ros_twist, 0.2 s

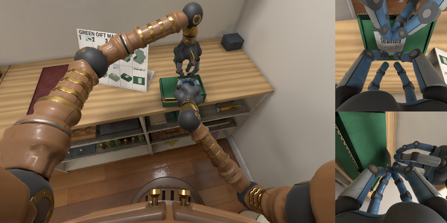R 634 -93 146, 94 -8 -33, 20 -65 73, 3, tips 0 -11 179, 12 0 178, 1 12 179, -11 1 179. L 717 -82 148, -1 0 -100, -81 59 0, 28, tips 0 24 179, 24 0 179, -1 -24 178, -24 0 179. Base. Head 1 57. Camera 106 1 704, 54 1 -84, 2 -100 0

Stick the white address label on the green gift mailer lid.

right_twist: {linear: {x: 0.021, y: 0.002, z: -0.017}, angular: {x: 0.00, y: 0.00, z: 0.00}}
right_gripper: {position: 0.000}
right_thumb: {thumb_x: 0.000, thumb_y: 0.000, thumb_z: 0.000}
right_index: {index_x: 0.000, index_y: 0.000, index_z: 0.000}
right_middle: {middle_x: 0.000, middle_y: 0.000, middle_z: 0.000}
right_ring: {ring_x: 0.000, ring_y: 0.000, ring_z: 0.000}
left_twist: {linear: {x: 0.001, y: -0.002, z: -0.026}, angular: {x: 0.00, y: 0.00, z: 0.00}}
left_gripper: {position: 0.028}
left_thumb: {thumb_x: 0.000, thumb_y: 0.000, thumb_z: 0.000}
left_index: {index_x: 0.000, index_y: 0.000, index_z: 0.000}
left_middle: {middle_x: 0.000, middle_y: 0.000, middle_z: 0.000}
left_ring: {ring_x: 0.000, ring_y: 0.000, ring_z: 0.000}
cmd_vel: {linear: {x: 0.000, y: 0.000}, angular: {z: 0.00}}
head: {pan: 0.00, tilt: 0.00}
